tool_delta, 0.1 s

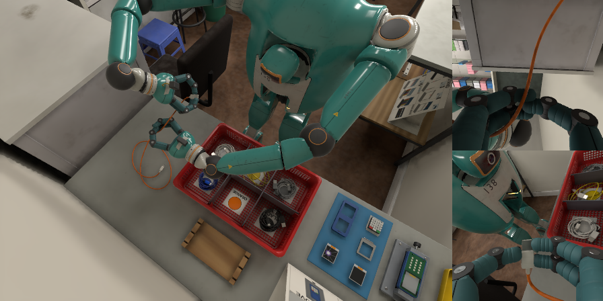R -102 595 493, 76 61 20, -11 43 -89, 10, tips 0 -15 129, 12 12 130, -12 13 130. L -236 611 395, -82 -14 55, -55 -1 -83, 0, tips 0 2 126, 12 2 128, -12 1 128. Base. Camera 1620, -1 89 45, 100 1 0

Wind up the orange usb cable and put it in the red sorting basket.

R455487503509466512490t500505497i500497499m500495498 L499501500t500487491i500513492m500513492 B500500500
